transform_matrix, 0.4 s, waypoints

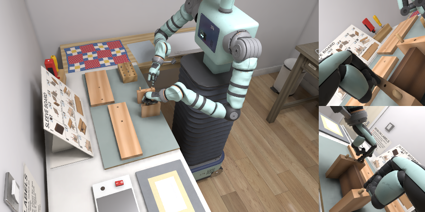R 365 6 997, 20 28 -94, 74 59 33, 0, tips 18 37 68, 15 37 104, 5 36 63. L 435 115 971, 24 -25 -94, -83 45 -33, 0, tips 17 -37 68, 16 -33 101, 5 -37 63. Base. Camera 746 980 1867, -29 -65 -70, -93 36 5
right matrix: -0.643 0.739 0.201 0.365 0.760 0.585 0.282 0.006 0.091 0.334 -0.938 0.997; gripper: 0.000; thumb: 0.018 0.037 0.068; index: 0.015 0.037 0.104; middle: 0.005 0.036 0.063
left matrix: -0.504 -0.830 0.239 0.435 -0.858 0.451 -0.246 0.115 0.096 -0.329 -0.940 0.971; gripper: 0.000; thumb: 0.017 -0.037 0.068; index: 0.016 -0.033 0.101; middle: 0.005 -0.037 0.063
base: 0.000 0.000 0.000

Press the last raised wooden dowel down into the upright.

right matrix: -0.643 0.739 0.199 0.408 0.760 0.586 0.281 0.000 0.091 0.332 -0.939 1.009; index: 0.015 0.039 0.105; middle: 0.005 0.037 0.063
left matrix: -0.503 -0.831 0.236 0.436 -0.859 0.452 -0.240 0.116 0.093 -0.324 -0.942 0.965; index: 0.014 -0.035 0.102
